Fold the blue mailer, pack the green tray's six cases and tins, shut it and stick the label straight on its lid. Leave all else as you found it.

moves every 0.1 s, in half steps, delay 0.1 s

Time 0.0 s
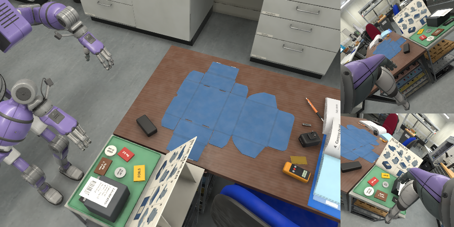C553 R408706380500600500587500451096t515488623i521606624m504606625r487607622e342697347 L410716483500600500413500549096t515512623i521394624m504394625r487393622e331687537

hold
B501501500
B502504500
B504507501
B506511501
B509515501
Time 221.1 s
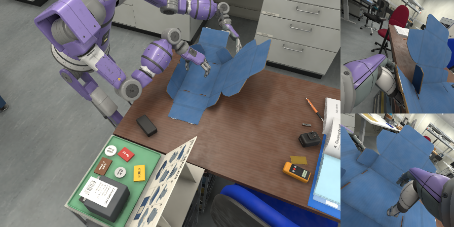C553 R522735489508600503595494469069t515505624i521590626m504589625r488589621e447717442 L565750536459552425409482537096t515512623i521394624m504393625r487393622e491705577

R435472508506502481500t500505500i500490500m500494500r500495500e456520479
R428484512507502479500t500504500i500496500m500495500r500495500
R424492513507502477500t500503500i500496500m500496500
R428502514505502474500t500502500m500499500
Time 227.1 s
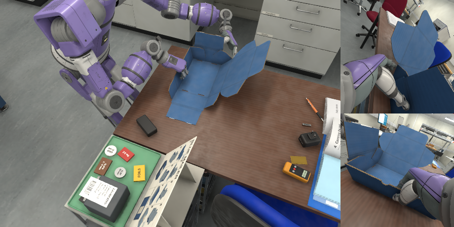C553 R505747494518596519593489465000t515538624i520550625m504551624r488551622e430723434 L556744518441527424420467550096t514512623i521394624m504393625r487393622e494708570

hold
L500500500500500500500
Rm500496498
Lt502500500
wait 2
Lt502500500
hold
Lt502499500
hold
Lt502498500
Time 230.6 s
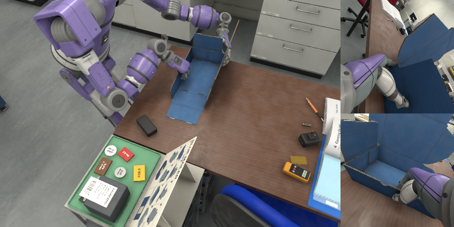C553 R506747493504597525593505464000t515538624i521550625m504551624r487551621e433722435 L547743518430513429430463562096t515509623i521395624m504393625r488392621e494708569

Lm500502500r500502501
Rt505529487i499481491 Lm500503500
Li500502500r500503501
Li500501501
hold
Li500499500
hold
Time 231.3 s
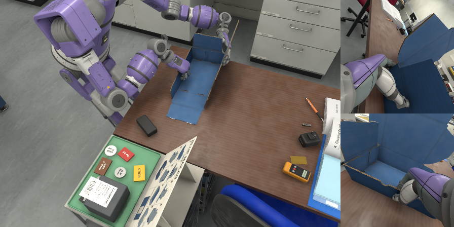C553 R506747493504597525593505464000t515538624i520550625m504551624r487551621e433722435 L547743518430513429430463562096t516509622i521395625m504393625r487393621e494708569

hold
Li500498499m501502501
Li500497499
hold
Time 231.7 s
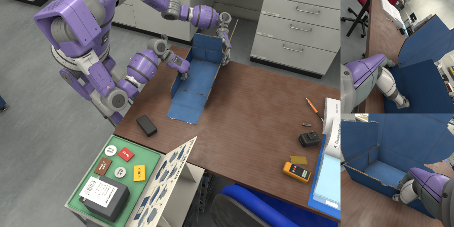C553 R506747493504597525593505464000t515538624i520549625m504551624r487551621e433722435 L547743518430513429431463562096t516509622i521396625m504394625r487393621e494708569

Rt504529487m501499500
Li500499500
hold
Lm500501500
hold
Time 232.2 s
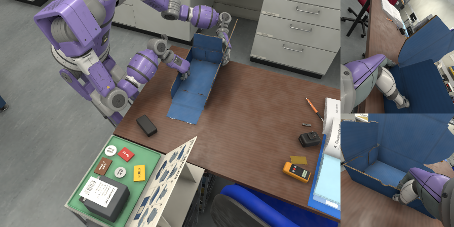C553 R506747493504597525593505464000t514538624i520550625m505552625r487551621e433722435 L547743519430513429431463562096t516509622i521394624m504394625r487393621e494708569

hold
Lm499501500
Lr500502501
hold
hold
hold
Lr501502501
Lm500501500
hold
hold
Rr502493496 Lm501501500
Lt501499500
Lr500502500
hold
hold
Lm500501501
hold
Lr499502500
hold
hold
Lr500502501
hold
Rt505529487r501494497
Lm499502499
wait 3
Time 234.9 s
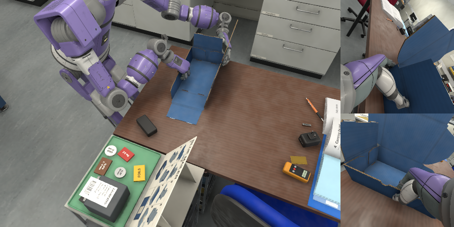C553 R506747493504597525593505464000t515538624i520550625m505552625r487551621e433722435 L548742519430513429431463562096t515509623i521394624m504394625r488393622e494708569

hold
Lt500499501m500501501r501502501
hold
hold
Lt501499500
Lm501501500
hold
Lr500502500
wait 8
Lm499500500
hold
Lm499500501
Lt500499502m500493499r499494498
Lt500501500m500489497r498487495
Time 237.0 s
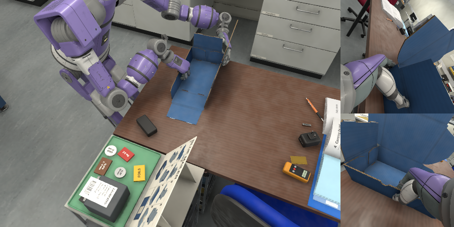C553 R506747493504597525593505464000t515538624i520550625m505552625r487551621e433722435 L547742518430513429431463562096t515509623i521394624m503393625r488393621e494708569

Lt500500499m501489497r498487495
L500502498t500499499m500496499r499488495
Lm500501501r500496498
hold
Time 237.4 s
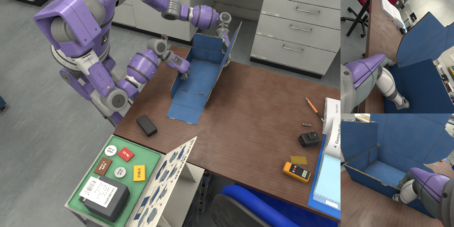C553 R506747493504597525593505464000t515538624i520550625m505552625r487551621e433722435 L547743518430513429431463562096t515510622i521393624m504383623r486378616e494708569

Lr500502501
hold
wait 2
L498490502500496502500
R502504500500500502500 L494480503500494502500e477504527
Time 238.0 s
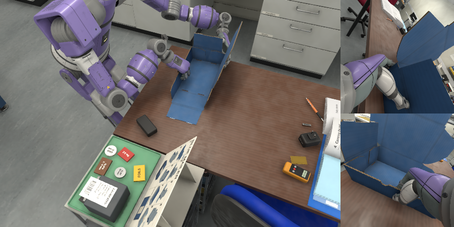C553 R506747493504597525593505464000t515538624i520550625m505552625r487551621e433722435 L547742518430513429431463561096t515510622i521393624m504385624r486379616e494708569

L492474503502492502500t502499500
R502506500500500504500 L494472499504492504500
L498474498507494509500
R502506498e506496497 L499478494509496513500
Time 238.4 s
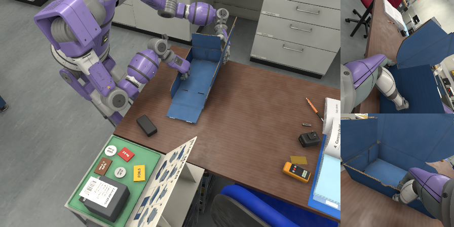C553 R506747493502597525593507465000t515538624i520550625m505552625r487551621e434722435 L546736519434512426429458557096t514511622i521392623m504385624r486379616e488709576

R502506498502502502500 L499484492509494513500
R502506498 L497490488505492513500
R502506498502500504500 L494494483501490512500
L490500479499488512500
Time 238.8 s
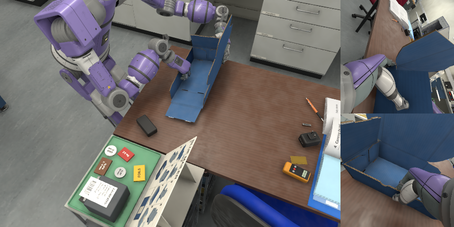C553 R506747493501596526593509464000t515538624i520550625m505552625r488550621e435721434 L546734516437509423430450552096t514511622i521392623m504384624r486379616e487709577

R502506500500500504500 L491508477499492512500
L491514477501496510500m500501500
L494512483501498508500r500503501
Lt501497501r500505502
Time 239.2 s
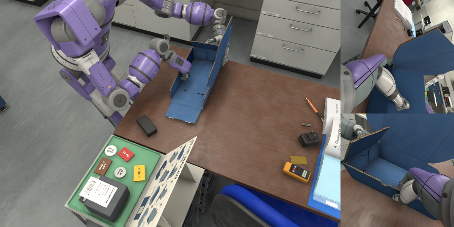C553 R507747493499597526593510464000t515538624i520550625m505552625r488550621e435721435 L545735513439505421432446549096t516512621i521393624m504385624r486378615e485710576

Lt500497501r500506503
Lr500506503
L495504495r499506503
L495510493506498499500
L495514489512498497500
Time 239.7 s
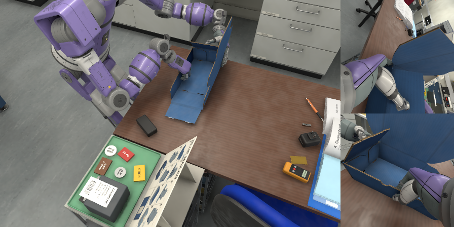C553 R507747493499597526593510464000t515538624i520550625m505552625r488550621e435721435 L545735513439505421432445549096t515512621i521393624m504385624r487380616e485710576

L493516489515498496500
L493516489513498495500
L491518489509498491500
R500508502 L491520489504498486500r500496498
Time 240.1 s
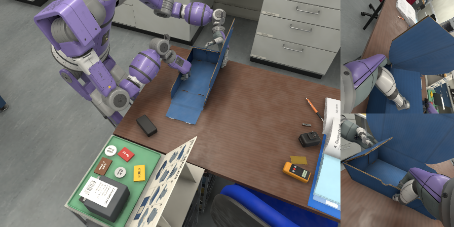C553 R507747493499597526593510464000t515538624i520550625m505552625r487550621e435721435 L545738511441514421429444543096t516511622i521393624m504385624r486383617e483710578

L491518493502496486500r500493497
L492514499502492486500t497499500r500492496
L494510503504490486500r500498499
L495508505504490486500t496500500r500502501
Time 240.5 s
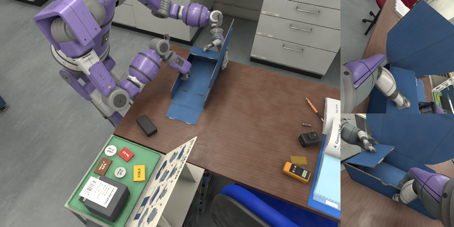C553 R507747493500597526593510464000t515538624i520550625m505552625r488550621e435721435 L544740510444520419423450540096t518510622i522393624m504385624r486377615e480712578

hold
L498504504
hold
Ri499481490m499499500r501496498 L500504502500500498500
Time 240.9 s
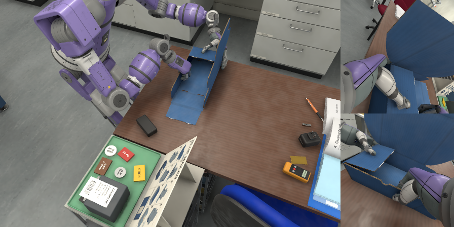C553 R507747493499597526593510465000t515538624i520550625m505552625r488550621e435721435 L544741511449525417419453536096t518511622i521393624m504385624r486379616e477712580

hold
hold
hold
L501502506505490493500
L503498512510480487500
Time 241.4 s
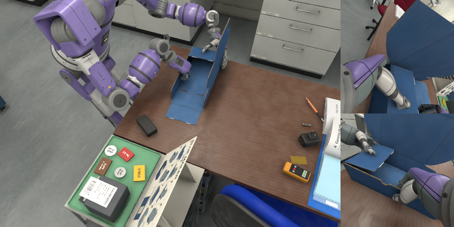C553 R507747493500597526593510464000t515538624i521550625m504552625r488550621e435721435 L544741511449525418419454536096t518511622i521393624m504385624r486379616e477712580

L500496516514476486500
L500496514514476486500
L499496512516476486500
L499496510518478486500
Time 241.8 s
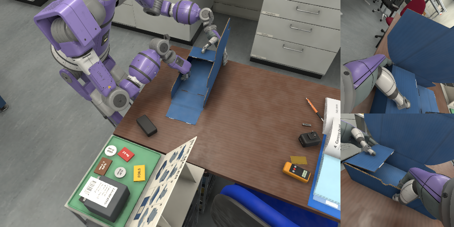C553 R507747493499597526593510464000t515538624i521550625m504552625r488550621e435721435 L545740513465536414411459519096t518511622i521393624m504385624r486379616e469712585

L499494510518478488500
L499494512520478488500
L497496512521480492500
L497498510523480497500
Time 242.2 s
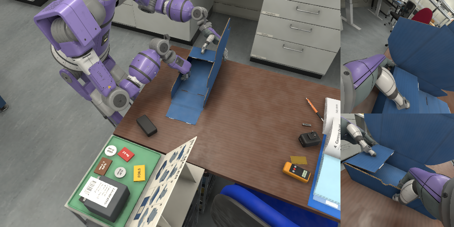C553 R507747493499597526593510464000t515538624i521550625m504552625r488550621e435721435 L545739516484551416406466497096t516511622i521394624m504385624r486379616e462710590

L495500509522480501500
L495498509522478503500
L497500510521480507500
L497500510521480509500
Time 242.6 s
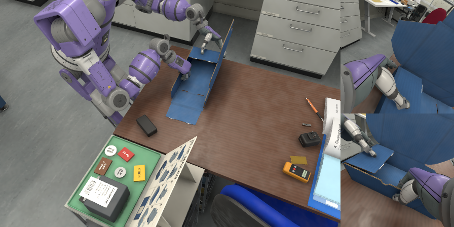C553 R507747493499597526593510464000t515538624i521550625m504552625r488550621e435721435 L544739518495564423408467478096t516511622i521394624m504385624r486379616e460711589

L497502510521480511500
L495502509519480512500
L495502509521480513500
L495500507520482514500
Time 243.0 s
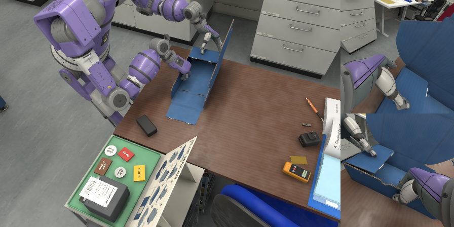C553 R507747493500597526593510464000t515538624i521550625m504552625r488551621e435721435 L543740520500574432416464460096t516512622i521394624m504385624r486379616e462713586

L495502507520484514500
L495502507520484514500
L495502505522484517500
L496502504522486517500
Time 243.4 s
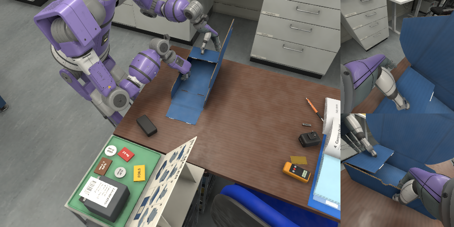C553 R507747493500597526593510464000t515538624i521550625m504552625r488551621e435721435 L542740523500583444425462445096t516512622i521394624m504385624r486379616e469714582

L496502504522486517500
L496500504520486514500
L498498502513490510500
hold
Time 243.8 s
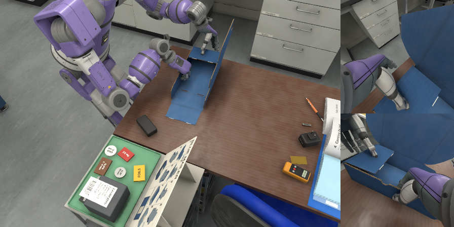C553 R507747493500597526593510464000t515538624i521550625m504552625r488550621e435721435 L541740524495590456436464432096t515512622i521394624m504385624r486379616e477714578

hold
hold
Li500502501m500513503r501513505
Li500513504
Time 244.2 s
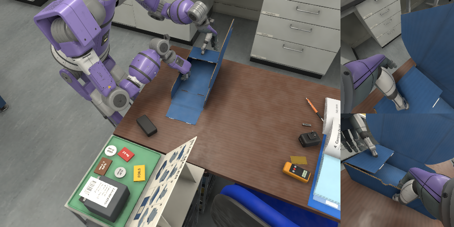C553 R507747493500597526593510464000t515538624i521550625m504552625r488550621e435721435 L541740524495590457437463431096t514512622i521394624m504388625r486381617e477714577

Li502513503m499514502r499513505
Rt505528487r500497498 Li503514503m498512501r496514504
Li502514502m498511501r495514503
Li500514501m499509501r497514502
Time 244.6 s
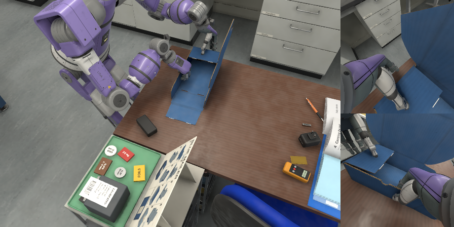C553 R507747493500597526593510464000t515538624i521550625m504552625r488551621e435721435 L541740524495590457437463432089t514512622i523412629m502404627r484398623e477714577

Li499513500m500509501r500513501
Li499513499m501509501r502513501
Li499508499m501509501r502513500
Lm501509501r502512500
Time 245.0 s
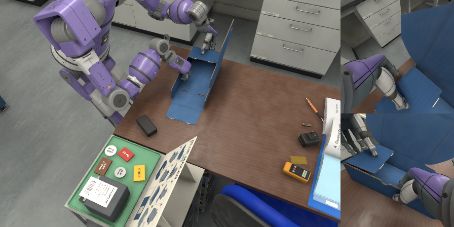C553 R507747493500597526593510464000t515538624i521550625m504552625r487551620e435721435 L541740524495590457437463432072t514511622i522434629m502415628r483415624e477714577

Lm500509500r501511500
Rm501498499r501498499 Lm500509500r501510500
Lm500510499r501510499
Lm501509499r501510499
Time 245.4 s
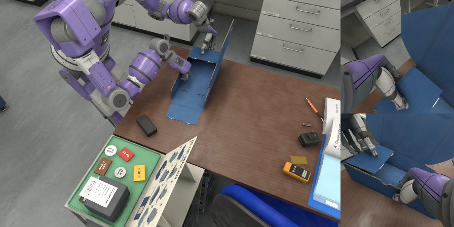C553 R507747493500597526593510464000t515538624i521550625m504552625r488551620e435721435 L541740524495590457437463432064t514511622i521439628m503426629r485429624e477714577

Lm501509499r501510499
Lm501509499r501509499
Lm500509498r502509498
Lm500510498
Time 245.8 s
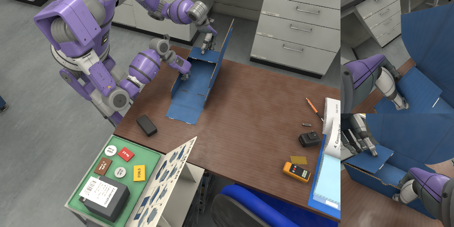C553 R506748493500597526593510464000t515538624i521550625m504552625r488551620e435721435 L541740524495590457437463432058t514511622i521439628m504439627r487442623e477714577

hold
hold
L492506501502496498500
L486510502502492498500
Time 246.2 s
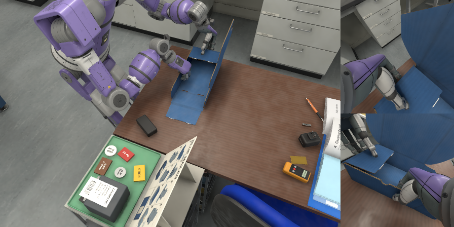C553 R506748493500597526593510464000t515538624i521550625m504552625r488551620e435721435 L541740524495590457437464431055t514512622i521439628m504446626r488445622e477714577

L486514500504490498500
L490514499504488496500
Rt504528487m500497498r500498499 L494514497506488497500
L498514498508488497500
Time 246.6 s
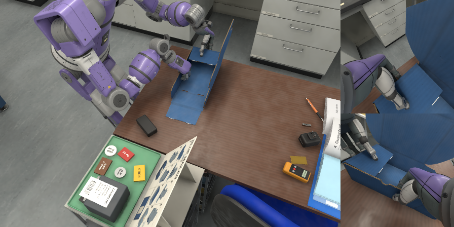C553 R506748493499597526593510464000t515538624i521550625m504552625r488551620e435721435 L538742524500591459442466426054t515511622i521439628m504446626r488445622e475715577

L500516498508486497500
L500518498508486497500
L500518496509486495500
L500514498509488495500
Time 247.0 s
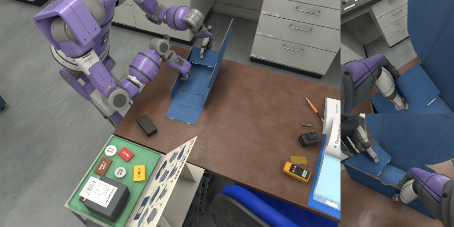C553 R506748493500597526593510464000t515538624i521550625m504552625r488551620e435721435 L538745524505593464448472419055t514512621i521439628m504446626r488445622e474717574

L500510498506492497500
L500506500502496498500m501500499
hold
hold
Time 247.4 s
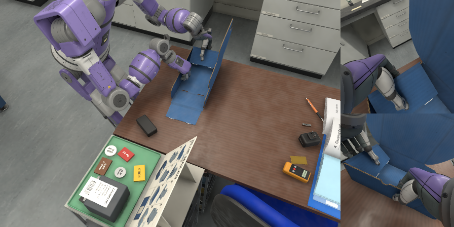C553 R506748493500597526593510464000t515538624i521550625m504552625r488551620e435721435 L538746524509594467452475416055t514512621i521439628m504446625r488445621e474718572

L500500498505500495500m500500499
L498498496509498489500
L496498496510498487500m499500501e502498502
L498498496510498487500
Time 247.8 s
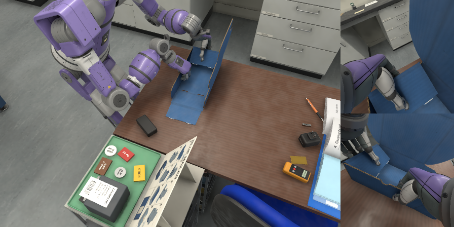C553 R506748493500597526593510464000t515538624i521550625m504552625r488551620e435721435 L538746524513595470452480415055t514512621i521439628m504445624r488445621e474718572

L500498496510498487500m499503501
L498496496510500487500
L498498496510500487500m500504500
L498498496510498487500m501505498
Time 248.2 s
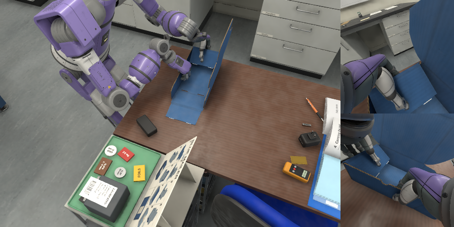C553 R506748493500597526593510464000t515538624i521550625m504552625r488551620e435721435 L538745523522595476451490414056t514512622i521439628m503444627r488445621e474718572

L500500498507498491500m502505497
Lm502503497
hold
hold
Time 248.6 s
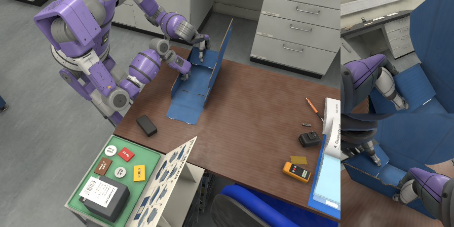C553 R506748493500597526593510464000t515538624i521550625m504552625r488551620e435721435 L538744523527594480451496413055t514512622i521439628m505445626r488445621e474718572

Lt501486504i499515496m499503499r500502500
Lt501473504i499522493m499506497r500508500
Lt502462502i498525490m500510495
Lt501464499i497524489m501512494
Rm500498499r500499500 Li496524489m501511495r501506497
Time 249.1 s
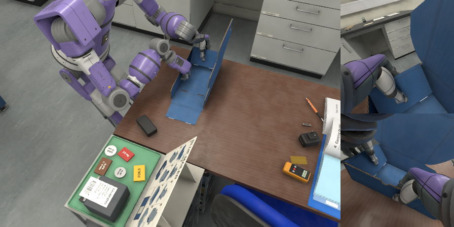C553 R507748493499597526593510464000t515538624i521550625m504552625r488551620e435721435 L538744524527594480452496413031t515494625i522448626m504448624r488450622e474718572

Lt501475493m500514496r501506497
Lt501477493m500512496
Lr501504498
hold
